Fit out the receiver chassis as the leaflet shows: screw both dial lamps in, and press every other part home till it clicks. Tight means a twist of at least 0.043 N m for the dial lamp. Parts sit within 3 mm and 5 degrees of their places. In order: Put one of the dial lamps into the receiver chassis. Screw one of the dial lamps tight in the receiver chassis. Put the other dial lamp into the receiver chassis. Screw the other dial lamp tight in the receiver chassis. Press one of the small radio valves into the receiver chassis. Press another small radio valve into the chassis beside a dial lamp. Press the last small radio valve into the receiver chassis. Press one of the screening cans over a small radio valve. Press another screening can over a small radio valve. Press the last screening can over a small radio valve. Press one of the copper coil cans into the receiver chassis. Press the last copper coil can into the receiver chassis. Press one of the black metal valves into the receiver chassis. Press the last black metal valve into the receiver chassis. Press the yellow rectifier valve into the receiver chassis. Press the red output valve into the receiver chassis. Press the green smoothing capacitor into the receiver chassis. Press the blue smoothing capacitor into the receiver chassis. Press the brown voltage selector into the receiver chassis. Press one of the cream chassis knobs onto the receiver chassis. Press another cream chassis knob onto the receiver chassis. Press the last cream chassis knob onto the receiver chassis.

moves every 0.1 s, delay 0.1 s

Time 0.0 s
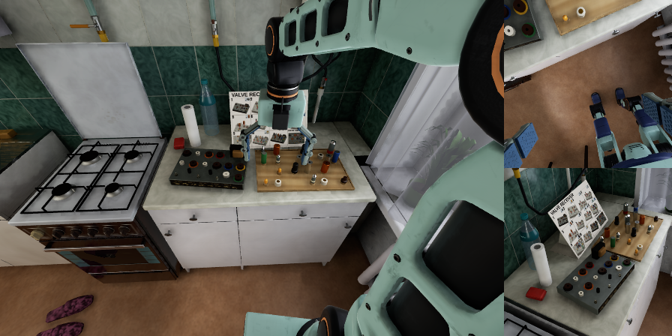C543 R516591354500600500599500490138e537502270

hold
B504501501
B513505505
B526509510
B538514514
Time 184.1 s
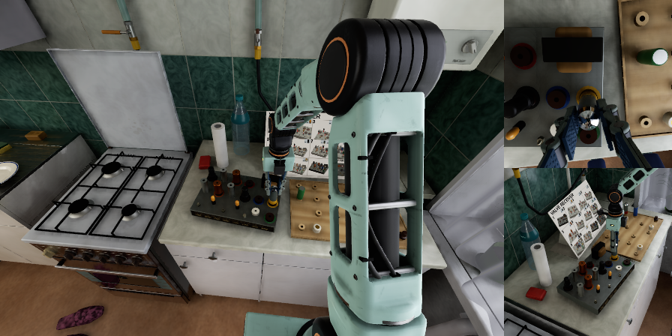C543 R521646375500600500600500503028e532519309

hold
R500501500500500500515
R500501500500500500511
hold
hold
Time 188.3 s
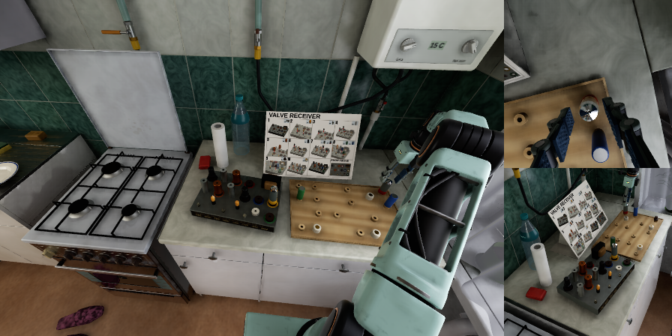C543 R643652394501599514599500490046e589555319

R500510500
R500503500
R500501500
R500500500500500500460
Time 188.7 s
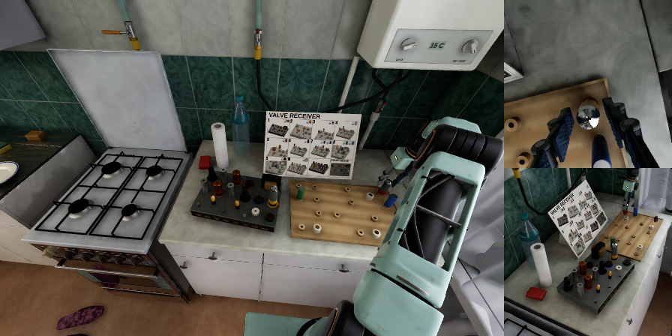C543 R643657394501599514599500490046e590558320

R500500500500500500460
R500500500500500500460
R500500500500500500462
hold
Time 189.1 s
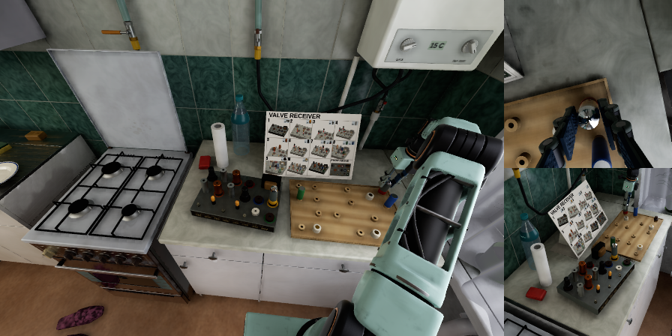C543 R643658394501599514599500490029e590558320

hold
hold
hold
R500490500
R498479500
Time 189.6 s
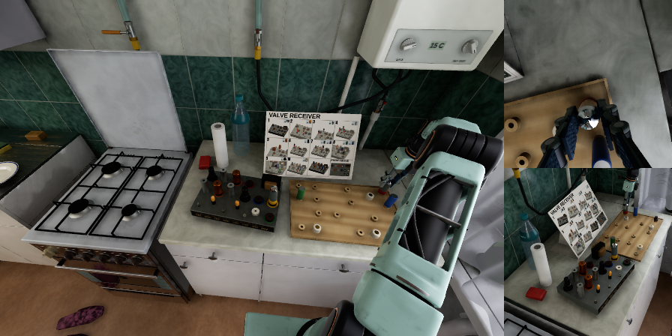C543 R643658394501599514599500490028e590558320

R491470500500498500500
R480469501500496500500
R463474502499494500500
R449481502499493501500
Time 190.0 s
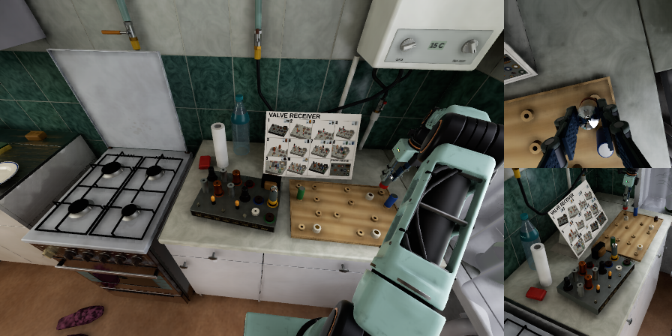C543 R637645394501599515600500494028e584546317

R442487502499492501500
R440490502500492500500
R440491502500492500500
R440490501499492501500
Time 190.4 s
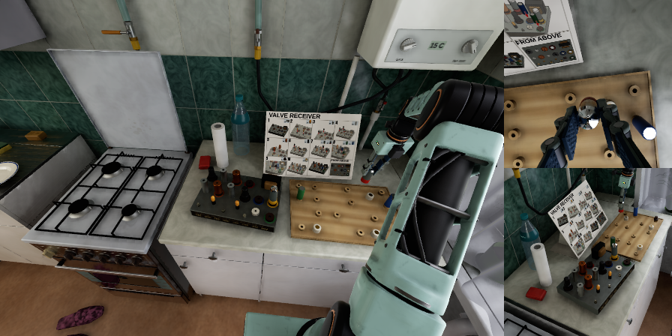C543 R615640395500599515600500504028e574535315

R442491502499492501500
R442491503500492501500
R442491504500492500500
R443491503499492500500
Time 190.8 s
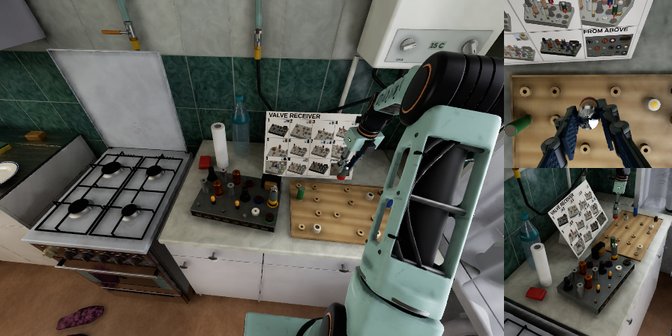C543 R586635396498599515598500517028e560525312

R443492502499492501500
R443491502500492501500
R444491502500492500500
R442491501500492500500
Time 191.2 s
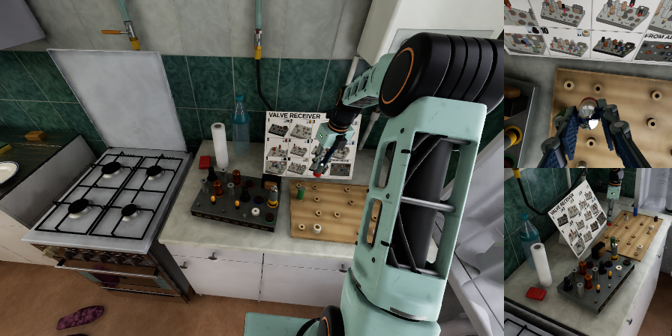C543 R561632397496599514596500529028e550521311

R442490502500492501500
R443489503500492501500
R443490502499492501500
R441492502500492500500
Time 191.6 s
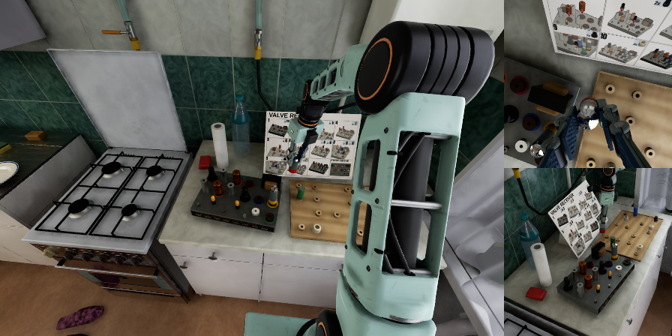C543 R539628398494599513592500539028e544520310

R442497502500492500500
R443505502500492501500
R447517504500492501500
R454527503500492500500
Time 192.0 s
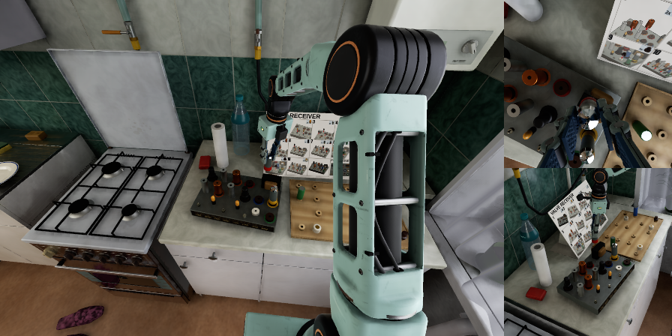C543 R513627399493599512586500550028e535521312

R469532502501493500500
R483532500501493501500
R493524500500494501500
R498515500500495501500
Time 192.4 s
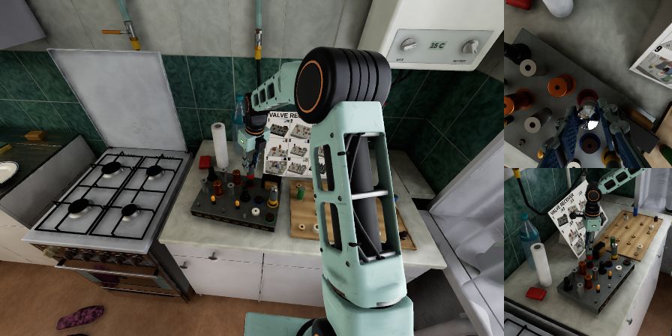C543 R498641400491599511579500561028e529529320

R499507500
hold
hold
R500500500
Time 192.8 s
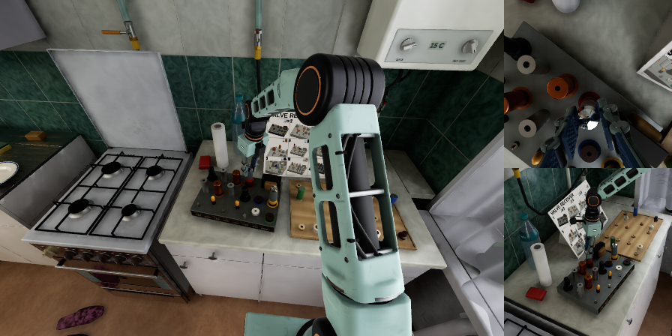C543 R498644400490599511577501563028e529530321

hold
R501502499
R501503499500500499500
R501504500
R499505500
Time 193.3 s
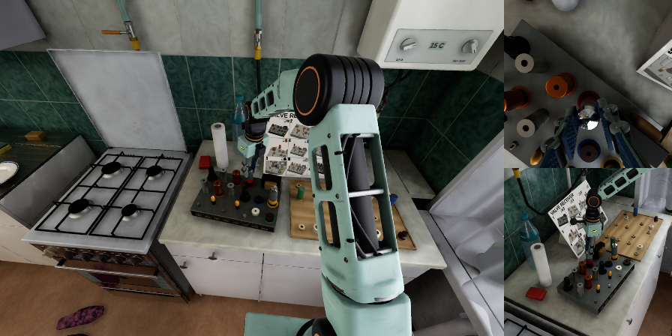C543 R498645399491599511577500563028e529530321

R499506500
R500506500
R501506500
R501508500
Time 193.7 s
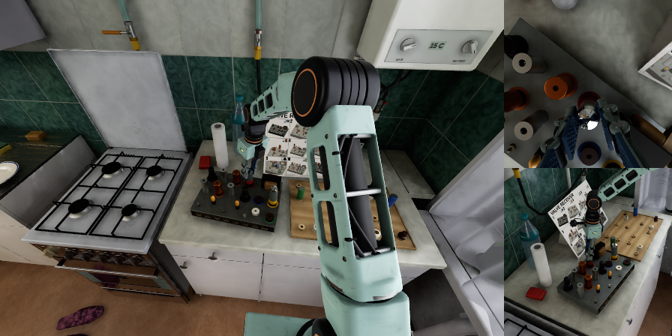C543 R498647400491599511577500563028e529531322

R501509499
R501510499
R501511499
R501511499
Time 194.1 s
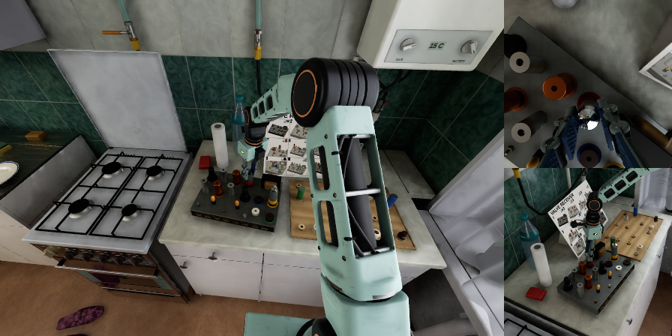C543 R498648400491599511577500563028e529531323

R501513499
R501515499
R500501500
hold
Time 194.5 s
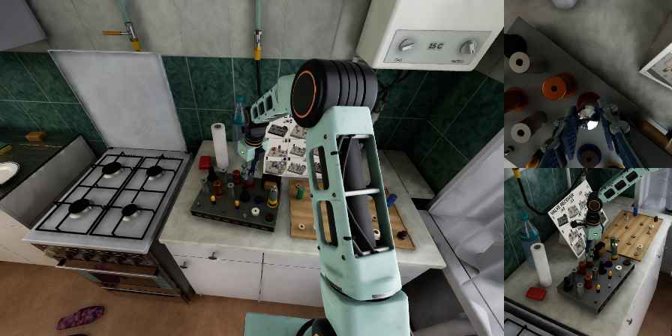C543 R498648400491599511577500563028e528532323

R501501500500500500500
hold
hold
hold
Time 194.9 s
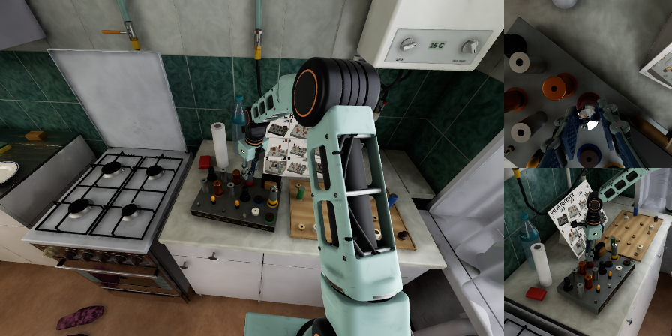C543 R498648400490599511577500563028e529531322

R501501499500500499515
R501501499500500499511
hold
R500500500
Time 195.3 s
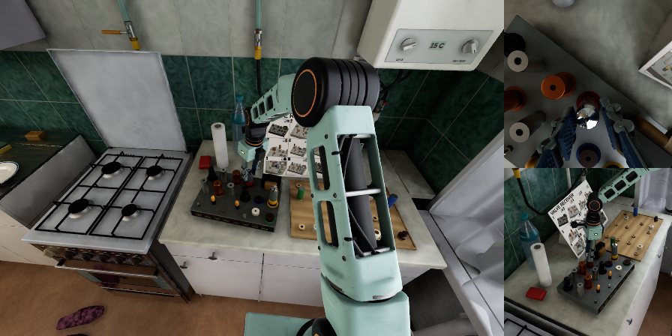C543 R498649399491599511578500563039e529531322

hold
hold
R499488500
R499476501
R501464500
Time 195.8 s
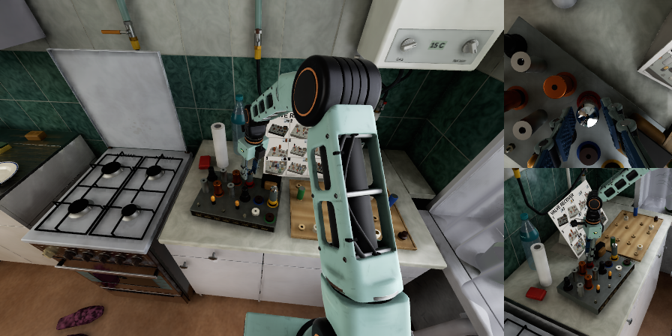C543 R498643399491599511577500563040e529529320

R508460498
R526469495499502500500
R543485491497505500500
R553499488496509500500
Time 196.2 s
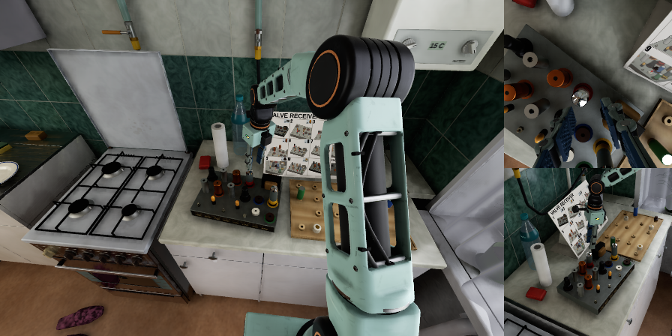C543 R509631397492599510580500560040e534523314

R553508487496511499500
R552513486496511498500
R550515487497511498500
R552519489497512498500
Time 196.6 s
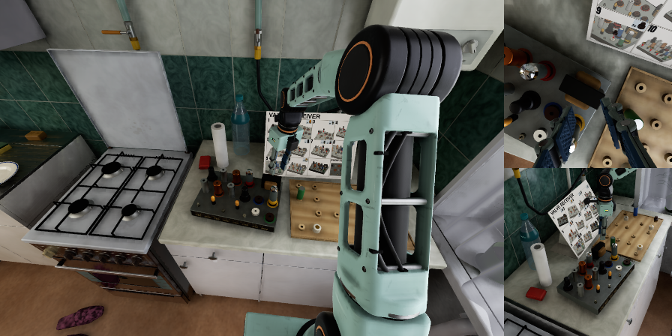C543 R529635392494600507588502548040e540521312

R550522490496512498500
R540523491496511498500
R530521492497511498500
R518517494498509498500
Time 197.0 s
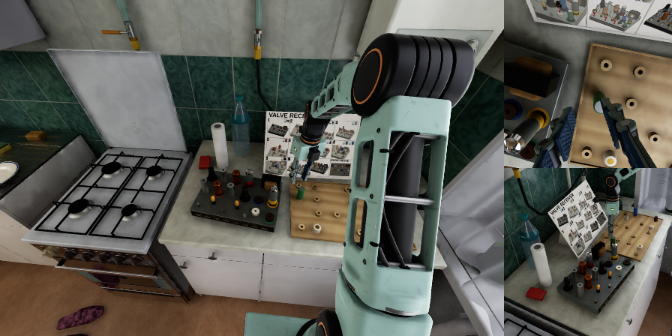C543 R549645387498600502595502530040e546524314

R509513498498507498500
R502507500
R500502500500501499500
hold
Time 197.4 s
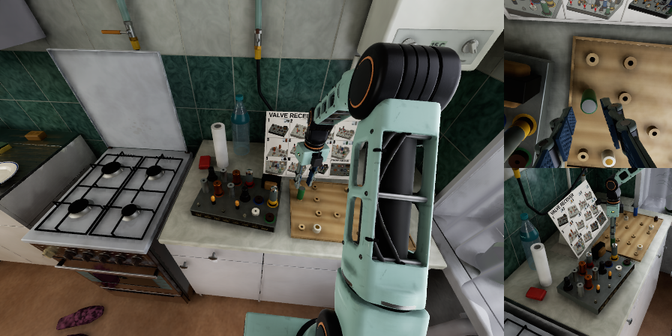C544 R552649386499600500597501524040e546526316

hold
R500509501
R501519500
R501523499
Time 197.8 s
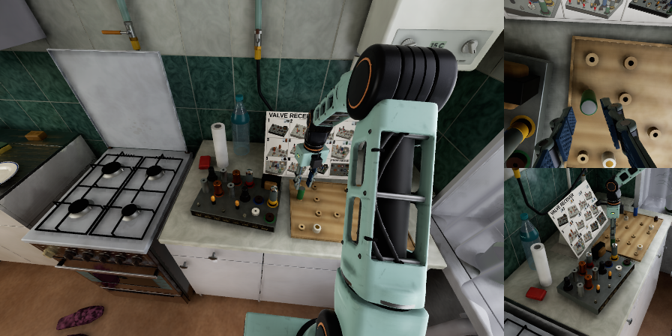C543 R552651387500600500597500524040e546526317

R500520500
R500515500
R500509500
hold
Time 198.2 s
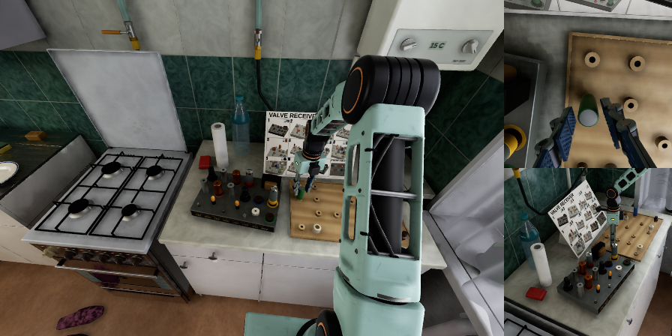C543 R552659386500600500597500524040e547530321

hold
R500500500500500500460
hold
hold
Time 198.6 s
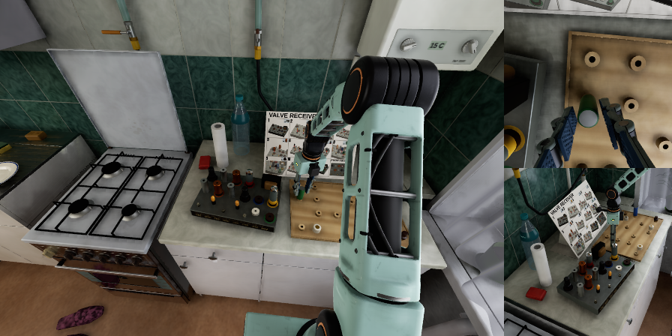C543 R552659386500600500597500524032e547530321

hold
hold
hold
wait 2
R500490500
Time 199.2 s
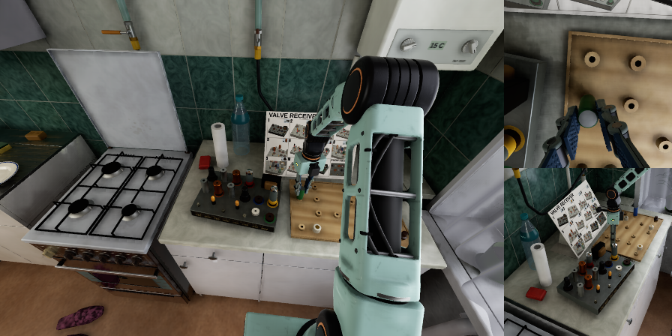C543 R552659386500600500597500524025e547530321

R500480499
R498469498
R495461496
R487455490
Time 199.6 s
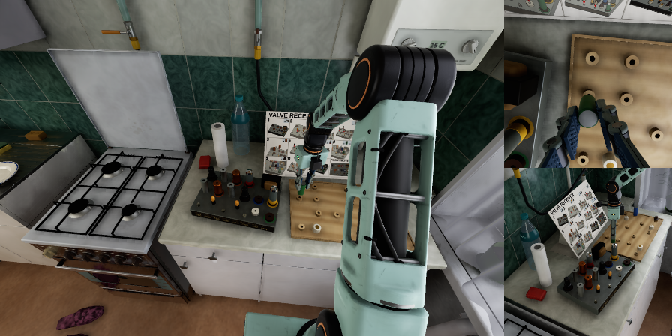C544 R551647385500600501597500524025e545524315

R479454482
R469462473499499500500
R461473466
R457485463
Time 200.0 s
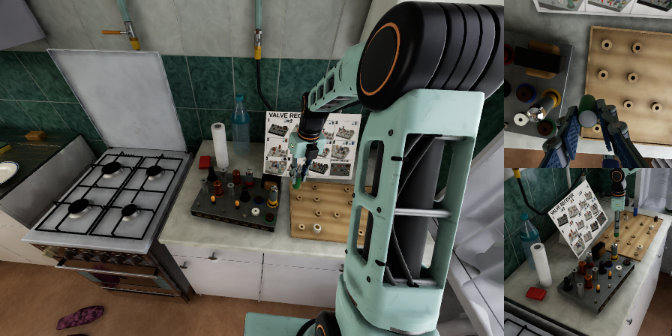C543 R540632377500600501597500524025e541515304

R456496462
R459512464
R466525470499499500500
R477532481
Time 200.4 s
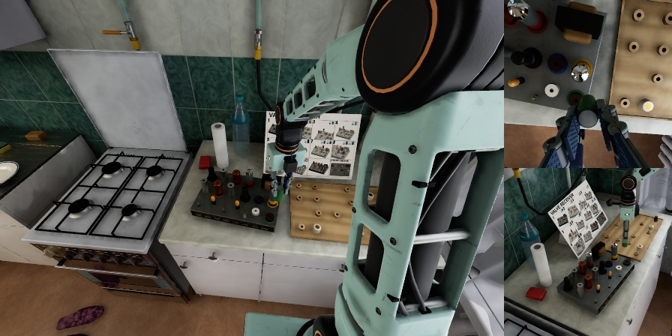C543 R522633361500600500597500525025e535509292

R488532491
R495525497500500501500
R498516499
R499507499
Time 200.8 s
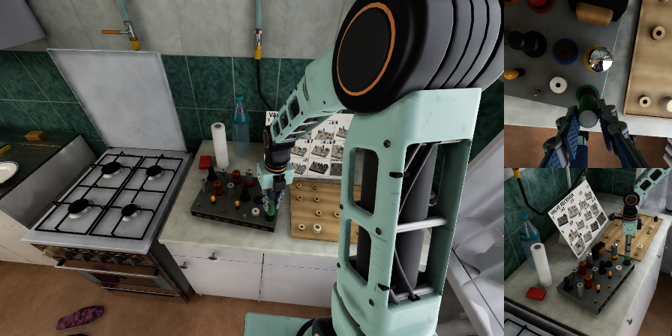C544 R517645357500600500597500525025e532511297

hold
hold
hold
R501500500
R501502501
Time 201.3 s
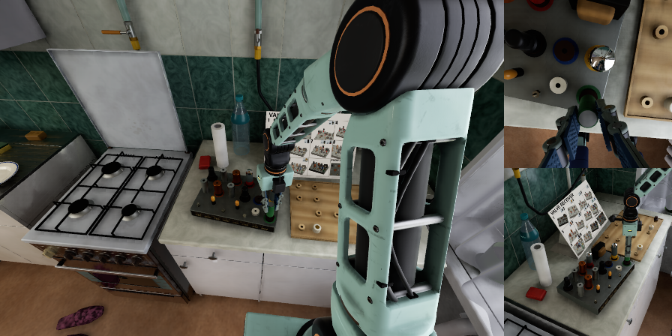C543 R517646357500600500597500525025e532512298

R500504501
R500505500
R500505499
R500505499
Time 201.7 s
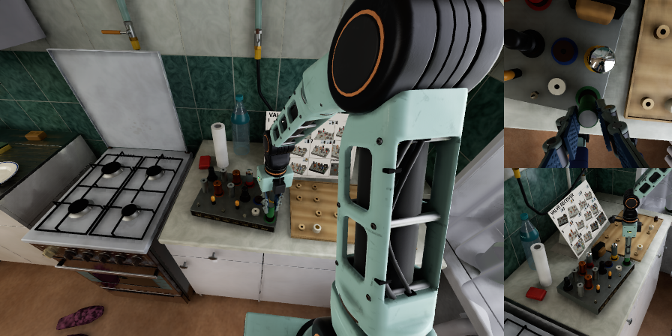C543 R517648357500600500597500525025e532513299

R500506500
R500507500
R500507500
R500508500
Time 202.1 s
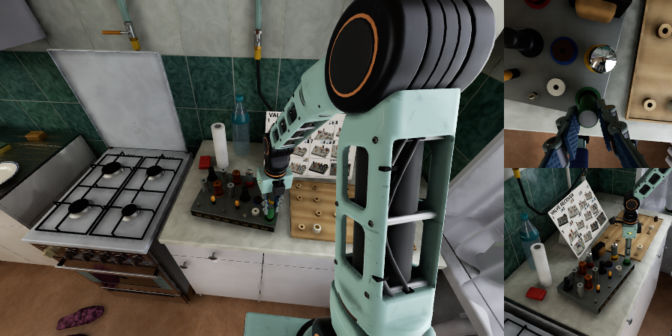C543 R517649357500600500597500525025e532513301

R500510501
R500510501
R500500501
hold
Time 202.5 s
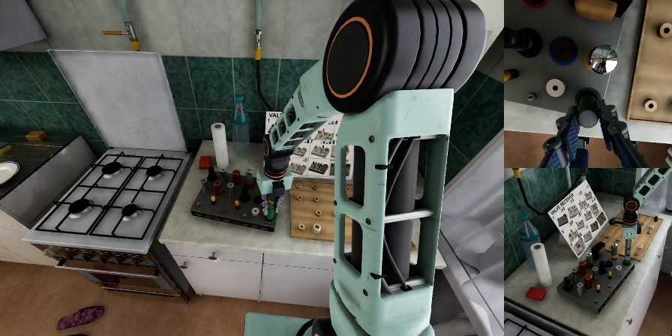C543 R517650357500600500597500525025e532514301

hold
hold
hold
hold
R500500501500500500514
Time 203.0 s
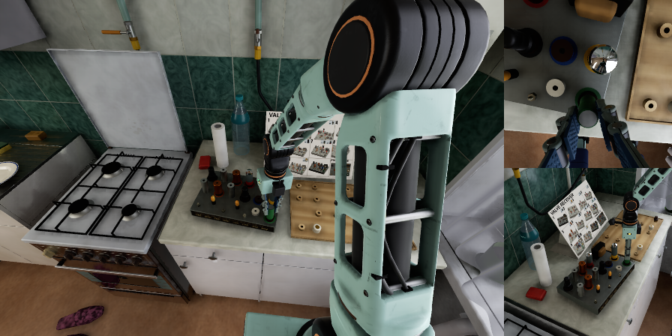C543 R517650357500600500597500525025e532514301

R500500501500500500511
hold
hold
hold
hold
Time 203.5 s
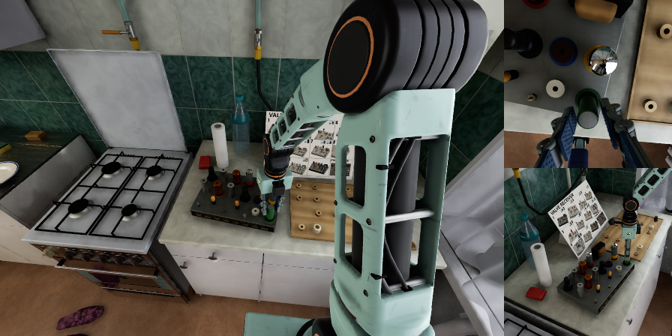C543 R517650357500600500597500525037e532514301

R500489500
R501476500
R505466501
R512463502500500500507
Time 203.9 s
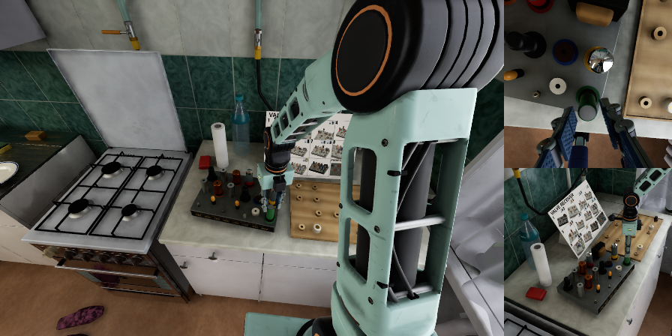C543 R518643357500600500597500526036e532512298

R530470505
R548482507500501500500
R557493508
R558499509
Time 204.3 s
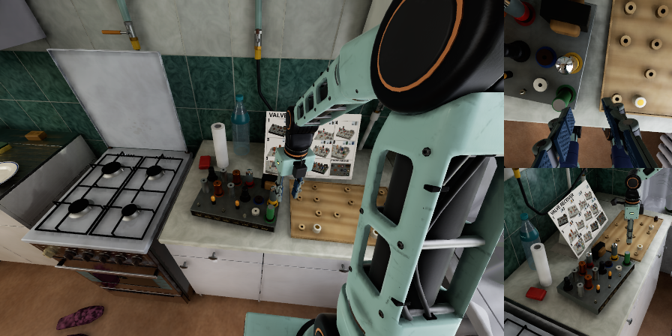C543 R533632359499600501597500525043e537508290

R559503509499501500500
R559506508
R558507509500501499500
R557506510
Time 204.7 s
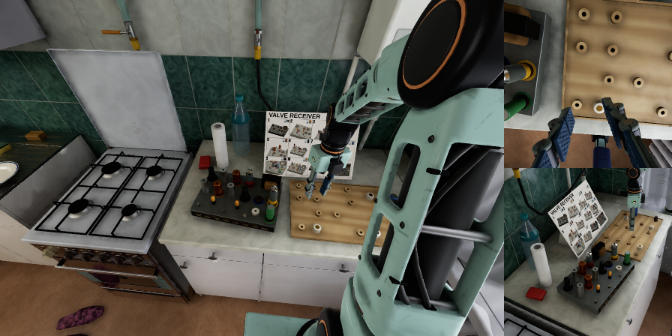C543 R559634363499600499597501524043e545510294

R556506511501501499500
R556506511
R557507510
R558507510500501499500
